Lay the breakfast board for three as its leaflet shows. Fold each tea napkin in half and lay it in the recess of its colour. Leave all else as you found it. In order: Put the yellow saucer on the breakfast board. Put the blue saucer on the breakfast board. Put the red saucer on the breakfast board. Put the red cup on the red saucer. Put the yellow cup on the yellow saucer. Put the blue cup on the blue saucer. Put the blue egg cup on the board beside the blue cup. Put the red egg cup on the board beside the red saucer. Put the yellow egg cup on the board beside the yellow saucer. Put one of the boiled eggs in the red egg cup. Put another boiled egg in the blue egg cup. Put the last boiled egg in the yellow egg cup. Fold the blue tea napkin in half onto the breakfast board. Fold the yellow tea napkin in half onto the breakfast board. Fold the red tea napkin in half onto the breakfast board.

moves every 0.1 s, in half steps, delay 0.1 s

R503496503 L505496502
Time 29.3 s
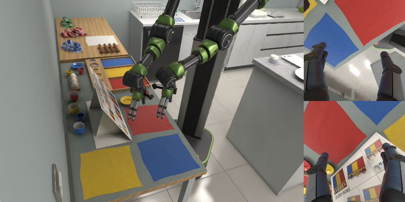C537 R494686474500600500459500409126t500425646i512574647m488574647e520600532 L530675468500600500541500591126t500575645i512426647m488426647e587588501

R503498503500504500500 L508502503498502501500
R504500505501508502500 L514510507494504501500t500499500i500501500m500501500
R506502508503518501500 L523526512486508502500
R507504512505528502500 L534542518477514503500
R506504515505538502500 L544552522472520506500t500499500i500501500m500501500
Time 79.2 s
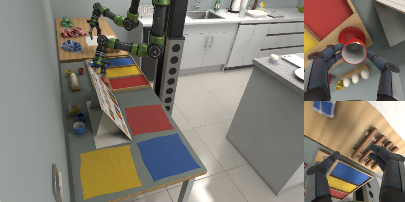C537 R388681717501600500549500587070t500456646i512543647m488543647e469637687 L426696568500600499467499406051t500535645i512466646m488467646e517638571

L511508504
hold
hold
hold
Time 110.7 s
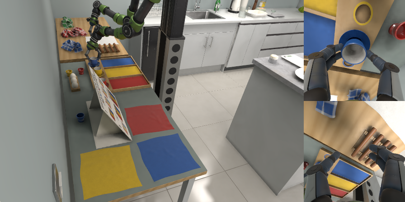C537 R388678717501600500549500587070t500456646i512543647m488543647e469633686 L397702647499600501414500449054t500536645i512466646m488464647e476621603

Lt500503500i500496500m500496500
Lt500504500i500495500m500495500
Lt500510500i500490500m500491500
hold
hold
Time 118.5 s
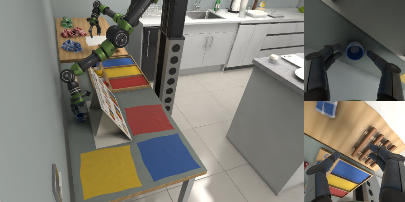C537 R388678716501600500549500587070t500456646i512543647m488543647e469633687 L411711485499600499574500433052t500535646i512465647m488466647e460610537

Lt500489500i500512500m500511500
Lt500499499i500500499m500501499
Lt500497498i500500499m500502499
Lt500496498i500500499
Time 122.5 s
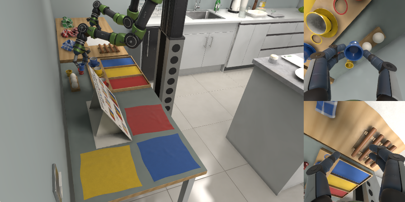C537 R388678717501600500549500587070t500456646i512543647m488543647e469633687 L388685592500600500448500415040t500528645i512472646m488471646e480628582

L493496599501546502500
L490498598503548501500
L490500598502548499500
L488500599502548499500
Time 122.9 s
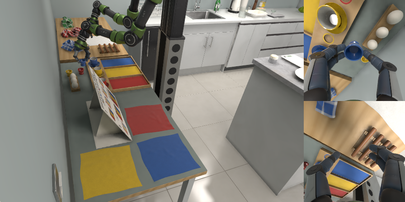C537 R388678717501600500549500587070t500456646i512543647m488543647e469633686 L387685609500600500427500432040t500528645i512472646m488471646e479627586

L488500599501546502500
L490500598501546502500
L491500600501548502500
L492500603502548499500
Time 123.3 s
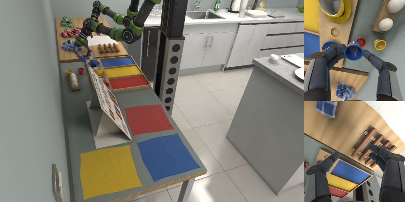C537 R388678717501600500549500587070t500456646i512543647m488543647e469633686 L385685623499600500413499450040t500528645i512472646m488471646e477625591

L496502606502548499500
L501506608502546499500
L508508605501544502500
L514510603501540502500
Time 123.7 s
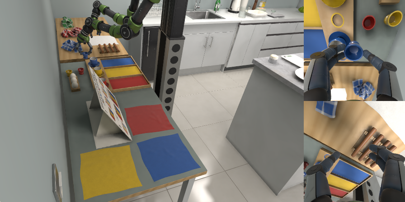C537 R388678717501600500549500587070t500456646i512543647m488543647e469633686 L384686643500600500402500479040t500528645i512472646m488471646e472621599

L519510599501538502500
L520510596503536501500
L521520589502532499500
L519532575502526499500
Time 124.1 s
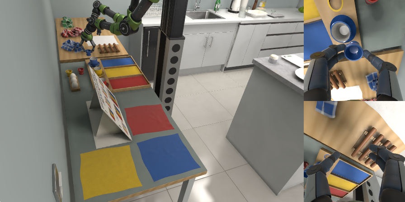C537 R388678717501600500549500587070t500456646i512543647m488543647e469633686 L386689659500600500400500499040t500528645i512472646m488471646e471617606

L516544552500518500500
L513552531
L511554515
L509552507
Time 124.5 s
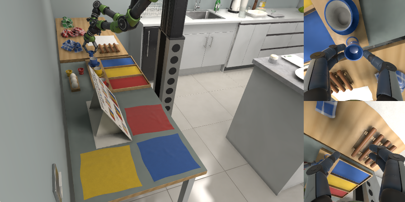C537 R388678717501600500549500587070t500456646i512543647m488543647e469633686 L388697667500600500400500507040t500528645i512472646m488471646e467612612

L510542502
L507528501
L506516499
L504504498
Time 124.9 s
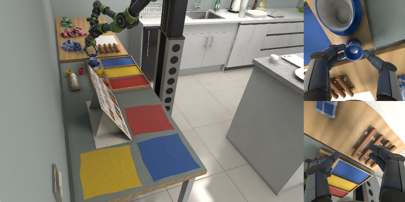C537 R388678717501600500549500587070t500456646i512543647m488543647e469633686 L389703667500600500400500507040t500528645i512472646m488471646e465609614

hold
hold
hold
hold
hold
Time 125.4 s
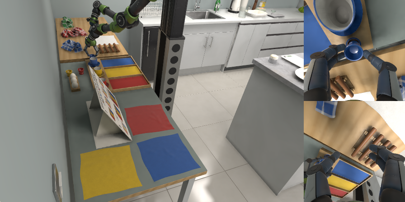C537 R388678717501600500549500587070t500456646i512543647m488543647e469633686 L389703667500600500400500507040t500528645i512472646m488471646e465609614

hold
L503496497
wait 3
L504498498
L506500498
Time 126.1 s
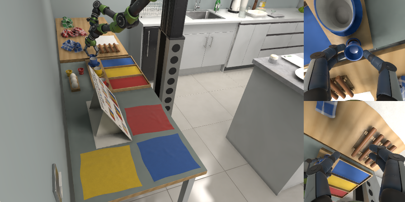C537 R388678717501600500549500587070t500456646i512543647m488543647e469633686 L389703667500600500400500507040t500528645i512472646m488471646e465610614

L506504498
L506508498
L506510498
L504508498
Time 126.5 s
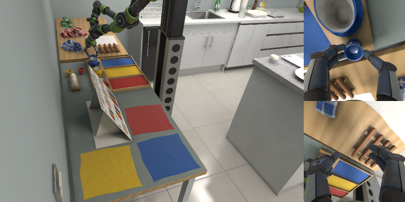C537 R388678717501600500549500587070t500456646i512543647m488543647e469633686 L390705667500600500400500507040t500528645i512472646m488471646e465609615

L504508498
L504508498
L502506499
hold
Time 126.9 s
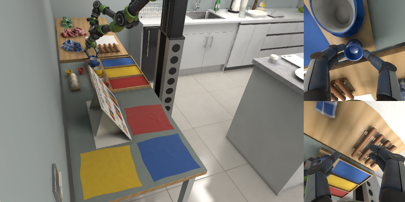C537 R388678717501600500549500587070t500456646i512543647m488543647e469633686 L390707667500600500400500507040t500528645i512472646m488471646e463607616

hold
L503498497
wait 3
Lt500496499i500503499m500505499
Lt500499500i500501500m500502500
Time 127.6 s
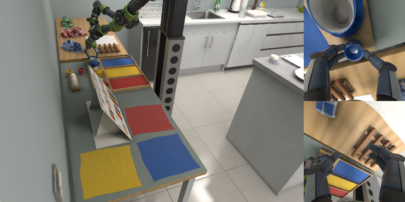C537 R388678717501600500549500587070t500456646i512543647m488543647e469633686 L389707667500600500400500507040t500528645i512472646m488471646e463606616

Lt500501500i500499500m500499500
Lt500502500i500498500m500498500
Lt500503500i500496500m500496500
Lt500504500i500495500m500495500
Lt500508500i500493500m500493500
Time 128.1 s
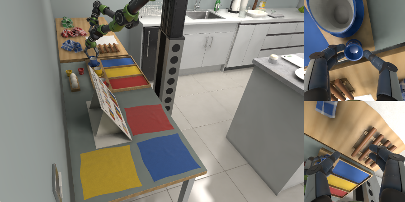C537 R388678717501600500549500587070t500456646i512543647m488543647e469633686 L389707667500600500400500507045t500531645i512469646m488468647e463606616

hold
Li500496501
hold
hold
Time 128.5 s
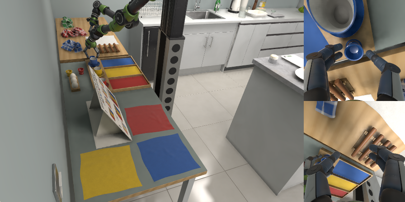C537 R388678717501600500549500587070t500456646i512543647m488543647e469633686 L389707667500600500400500507059t500538645i512462647m488462647e463606616

hold
L504490498
L504480498
L506462498
L506446498
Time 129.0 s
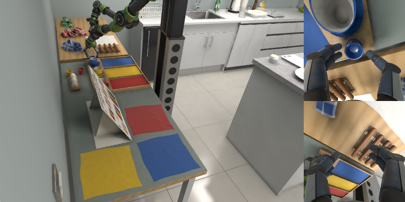C537 R388678717501600500549500587070t500456646i512543647m488543647e469633686 L389705667500600500400500507059t500539645i512462647m488462647e464607616

L503430492
L498426486500498500500
L483436460500492500500
L467452434500486500500t500503500i500498500m500498500
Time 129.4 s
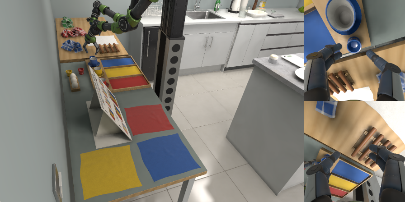C537 R388678717501600500549500587070t500456646i512543647m488543647e469633686 L389693665500600500400500506059t500539645i512462647m488462647e470615609

L454472409500482500500
L448484394500480500500t500502500
L453496390500478500500
L462502390500478500500i500499500
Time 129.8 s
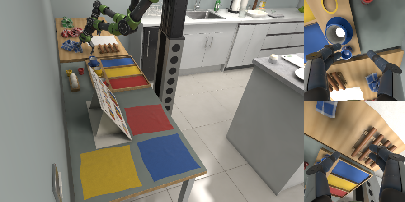C537 R388678717501600500549500587070t500456646i512543647m488543647e469633686 L381690649500600501400500495063t500541645i512461647m488461647e469618602

L476510395500478500500
L489516398500478500500
L498518405500480500500
L504522409498480501500
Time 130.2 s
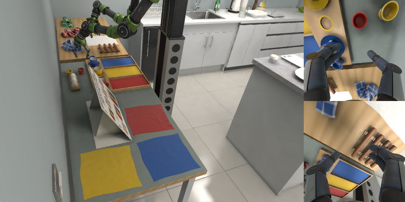C537 R388678717501600500549500587070t500456646i512543647m488543647e469633686 L377692633500600501401500483063t500541645i512460647m488461647e470621595

L506524417498482501500
L505528426498484501500
L504532448
L503536471500494500500
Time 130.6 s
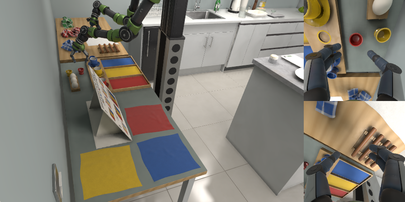C537 R388678717501600500549500587070t500456646i512543647m488543647e469633686 L378697620500600500403500474063t500541645i512460647m488461647e472623590

L502532488
L502524495
hold
hold
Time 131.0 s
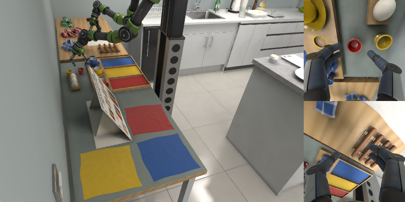C537 R388678717501600500549500587070t500456646i512543647m488543647e469633686 L378702619500600500404500473063t500541645i512460647m488461647e471623590

hold
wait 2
L500502500
L500508500
L500514500
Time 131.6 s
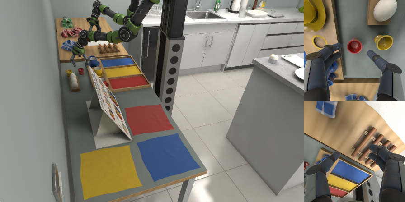C537 R388678717501600500549500587070t500456646i512543647m488543647e469633686 L378702619500600500404500473063t500541645i512460647m488461647e471622590

L502522499
L501526497
L501528497
L499528498
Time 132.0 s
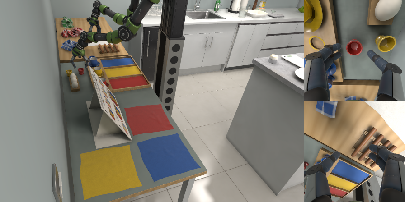C537 R388678717501600500549500587070t500456646i512543647m488543647e469633686 L377706619500600500404500473063t500541645i512460647m488461647e469621591

L500528500
L502522499
L500514500501500502500
hold
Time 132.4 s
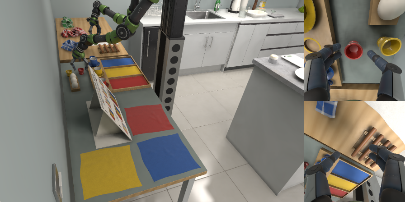C537 R388678717501600500549500587070t500456646i512543647m488543647e469633686 L377710619500600500404500473063t500541645i512460647m488461647e467620592

L501502497
hold
hold
hold
hold
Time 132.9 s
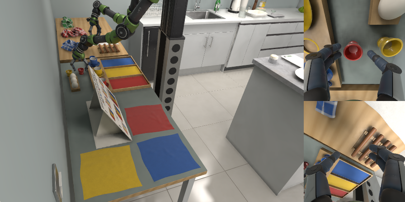C537 R388678717501600500549500587070t500456646i512543647m488543647e469633686 L377711619500600500404500473063t500541645i512460647m488461647e466620592

Lt500496500i500504500m500504500
Lt500488500i500512500m500512500
Lt500488500i500512500m500512500
Lt500488500i500512500m500512500
Lt500499500i500501500m500501500
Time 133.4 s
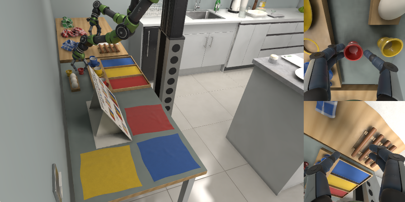C537 R388678717501600500549500587070t500456646i512543647m488543647e469633686 L377711619500600500404500473041t500530645i512472647m488471647e466620592

Lt500498499i500501499m500502499
Lt500496499i500502499m500503499
Lt500493499i500506499m500506499
hold
Lt500494499m500506499
Li500505499
Lm500506499
hold
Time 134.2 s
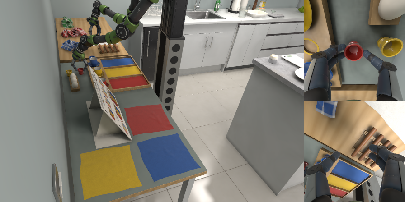C537 R388678717501600500549500587070t500456646i512543647m488543647e469633686 L377711619500600500404500473040t500529645i512472647m488471647e466620592

L502494499
L502488499
L503476501
L503462501
L504448498
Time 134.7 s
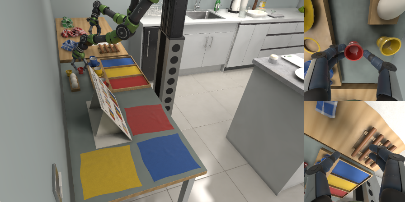C537 R388678717501600500549500587070t500456646i512543647m488543647e469633686 L377708619500600500404500473040t500529645i512472647m488471647e468621591

L505438496
L512436486
L519438472500498500500
L533448451500496500500
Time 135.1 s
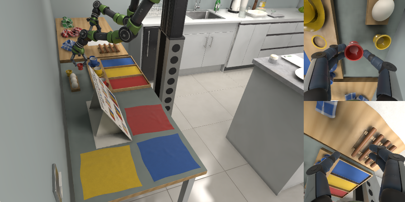C537 R388678717501600500549500587070t500456646i512543647m488543647e469633686 L378699617499600500404499473040t500529645i512472647m488471647e473624589

L543460429500494500500
L554472414500492500500
L558478403500492500500
L563484403499492498500
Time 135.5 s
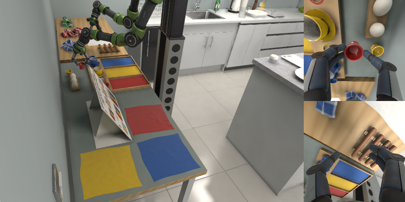C537 R388678717501600500549500587070t500456646i512543647m488543647e469633686 L385693605499600501405499469040t500529645i512472647m488471647e484629582

L565486409499492498500
L573490421499492498500
L582492437500494500500
L589498453500494500500
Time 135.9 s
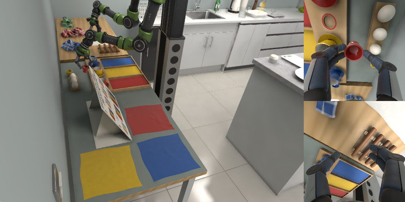C537 R388678717501600500549500587070t500456646i512543647m488543647e469633687 L396691591500600501406500465040t500529645i512473647m488471647e497633576

L591502469
L588506482500496500500
L583514490500496500500
L568524497
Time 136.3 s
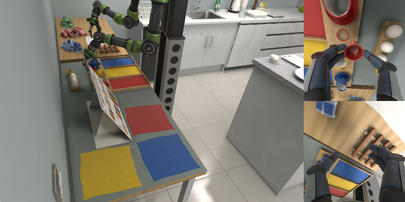C537 R388678717501600500549500587070t500456646i512543647m488543647e469633687 L411692587499600501407500462040t500529645i512473647m488471647e511635572

L550536500
L533544501499498498500
L524548500
L518542501
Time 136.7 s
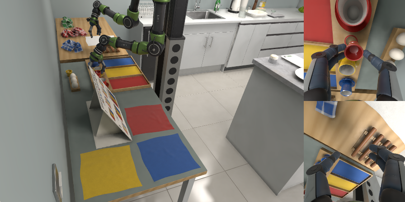C537 R388678717501600500549500587070t500456646i512543647m488543647e469633687 L417698588500600500408500461040t500529645i512473647m488471647e516635571

L512532502
L508520503
L505510502
hold
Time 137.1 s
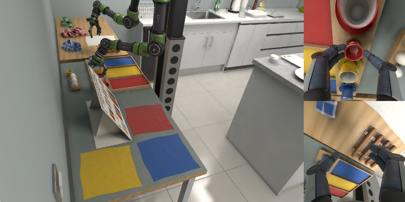C537 R388678717501600500549500587070t500456646i512543647m488543647e469633687 L419703588500600500408500461040t500529645i512473647m488471647e517635570

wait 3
L504500498
L504502498
L504506498
L504508500
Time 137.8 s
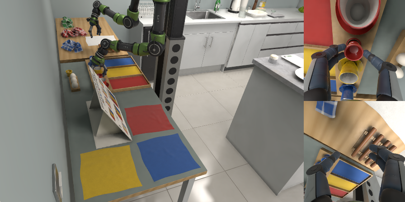C537 R388678717501600500549500587070t500456646i512543647m488543647e469633687 L419704588500600500408500461040t500529645i512473647m488471647e517635570

L503510501
L503508501
L502510499
L502508499
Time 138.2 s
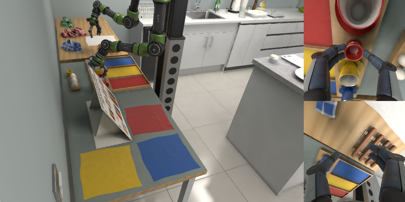C537 R388678717501600500549500587070t500456646i512543647m488543647e469633687 L419705588500600500408500461040t500529645i512473647m488471647e517635570

L502508499
hold
L502502499
hold
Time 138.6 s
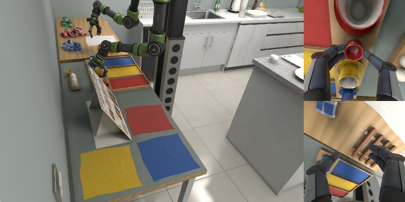C537 R388678717501600500549500587070t500456646i512543647m488543647e469633687 L419707588500600500408500461040t500529645i512473647m488471647e517635570

hold
hold
hold
L502500499
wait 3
Lt500495499i500503499m500505499
Lt500498500i500501500m500502500
Lt500501500i500499500m500499500
Lt500502500i500498500m500498500
L502500499t500504500i500497500m500497500
Lt500504500i500496500m500496500
Lt500508500i500492500m500492500
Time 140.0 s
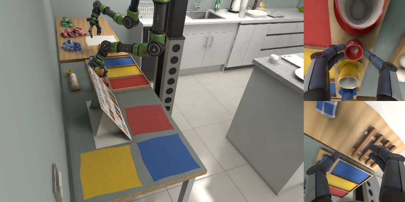C537 R388678717501600500549500587070t500456646i512543647m488543647e469633687 L419707588500600500408500461045t500532646i512470647m488469647e517635571

Lm500494500
hold
hold
hold
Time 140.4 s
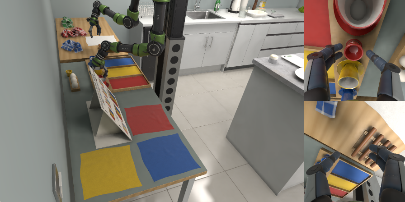C537 R388678717501600500549500587070t500456646i512543647m488543647e469633687 L419707588500600500408500461059t500539646i512463647m488463647e517635571

Li500499500
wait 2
R496498486 L502494499
R487500471501502502500t500501500m500499500 L502486499
R473502442i500499500 L502472499
R462502416500504500500 L503462497
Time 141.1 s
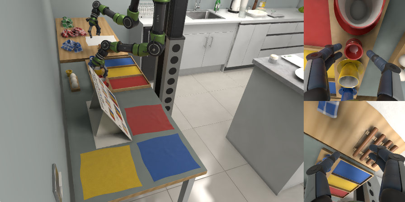C537 R386678713500600500549500587069t500456646i512543647m488543647e469633686 L419705588500600500408500461059t500539646i512462647m488463647e517635570

R451504397500506500500 L503452497
R447506388500508500500 L503450497
R444506385501508502500i500499500m500499500 L500448496
R444504385499508503500 L495450493
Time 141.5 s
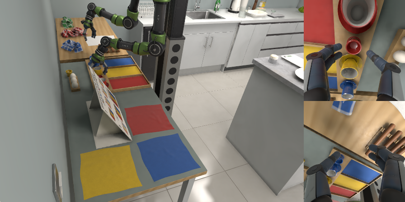C537 R377679696501600501553499585069t500457646i512542647m488542647e467633683 L419697588500600500408500461059t500539646i512462647m488463647e518635570

R442506386499508503500t500504500i500497500m500497500 L480456485
R442508386498508501500t500501500i500499500m500499500 L465464478500498500500
R444506385498506501500t500504500i500497500m500497500 L452476470
R446504384498506501500t500499500i500499500m500499500 L443486464
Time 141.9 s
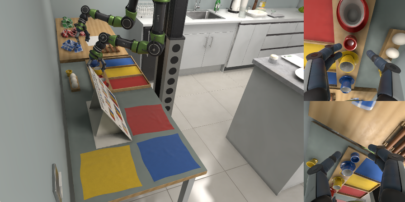C537 R367680677501600500556499583065t500459646i512541647m488541647e462632680 L414691585500600501408500461059t500539646i512462647m488463647e514635571

R451504382499506503500i500500499m500500499 L442494462500498500500
R459508378499506503500t500499500i500501500m500501500 L440496461
R468514379501506502500 L440496461499496503500
R474518378498506501500i500500501m500500501 L440496461
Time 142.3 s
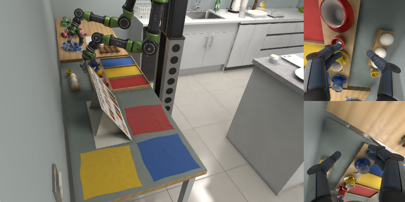C537 R359682658501600500559499581065t500458646i512541647m488541646e456631676 L404691579500600501409500460059t500539646i512462647m488463647e506634573

R481522380498506501500i500499500m500499500 L439498459498496501500
R485524378 L439498459
R491528378499504503500 L437498460500496500500
R495528378 L440500461
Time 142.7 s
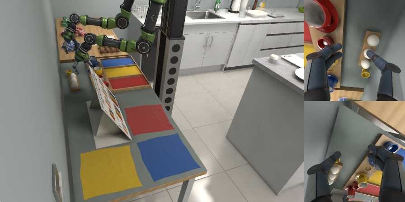C537 R356686640501600500561499579064t500458646i512540647m488540647e452629672 L395690573500600500409500458059t500539646i512462647m488463647e498633573

R504530377500504500500 L443504464
R508530377 L451510467
R512536390 L460516474498498501500
R511544408499502503500 L472522480
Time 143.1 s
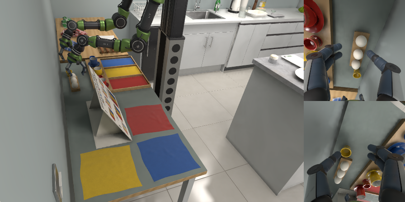C537 R356692618501600501563499578064t500458646i512540647m488540647e447626663 L385692567500600500410500457059t500539646i512462647m488463647e487631572

R511548439 L481526486
R508548462 L487528490
R507538482 L491522493
R507526491 L493514494
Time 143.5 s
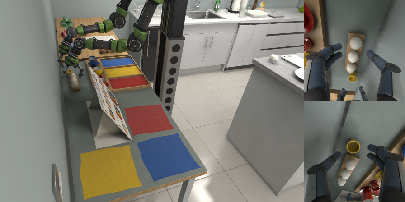C537 R358700609500600501563499577064t500458646i512540647m488540647e445625659 L381697564500600500410500456059t500539646i512462647m488463647e483630572

R505514496 L498508496
hold
hold
R502498499
